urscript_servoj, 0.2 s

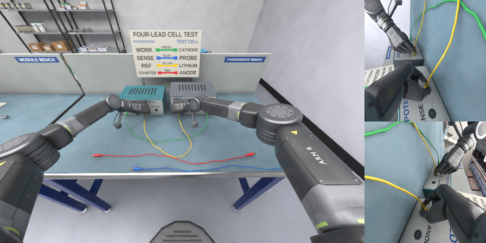R joints 89 11 -106 56 103 -20 -65, 698 25 48, 69 -1 -73, 1 100 0, 1, tips 15 36 124, 16 58 126, 6 45 63, -10 42 56, -21 41 51. L joints 76 39 -78 61 112 -38 -101, 695 226 47, 69 2 -73, -2 100 0, 0, tips 17 -37 124, 16 -58 125, 7 -45 63, -10 -43 56, -22 -42 51. Torso joints 279. Base. Head 0 40. Camera 103 2 523, 73 0 -68, 0 -100 0
servoj([1.5609, 0.1977, -1.8470, 0.9764, 1.7964, -0.3503, -1.1420]) # right
rq_move(252) # right
set_thumb([0.015, 0.036, 0.124]) # right
set_index([0.016, 0.058, 0.126]) # right
set_middle([0.006, 0.045, 0.063]) # right
set_ring([-0.010, 0.042, 0.056]) # right
set_little([-0.021, 0.041, 0.051]) # right
servoj([1.3239, 0.6867, -1.3534, 1.0705, 1.9499, -0.6676, -1.7599]) # left
rq_move(255) # left
set_thumb([0.017, -0.037, 0.124]) # left
set_index([0.016, -0.058, 0.125]) # left
set_middle([0.007, -0.045, 0.063]) # left
set_ring([-0.010, -0.043, 0.056]) # left
set_little([-0.022, -0.042, 0.051]) # left
set_torso([0.279])
set_base([0.000, 0.000, 0.0000])
set_head([-0.0016, 0.6986])

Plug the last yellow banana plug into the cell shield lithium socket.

servoj([1.5594, 0.1973, -1.8447, 0.9742, 1.7982, -0.3517, -1.1454]) # right
rq_move(255) # right
set_thumb([0.017, 0.047, 0.121]) # right
set_index([0.017, 0.045, 0.122]) # right
servoj([1.3228, 0.6679, -1.3429, 1.0344, 1.9571, -0.6728, -1.7819]) # left
set_thumb([0.019, -0.065, 0.112]) # left
set_index([0.021, -0.033, 0.112]) # left
set_ring([-0.011, -0.042, 0.056]) # left
set_little([-0.021, -0.041, 0.051]) # left
set_base([0.000, 0.000, -0.0002])
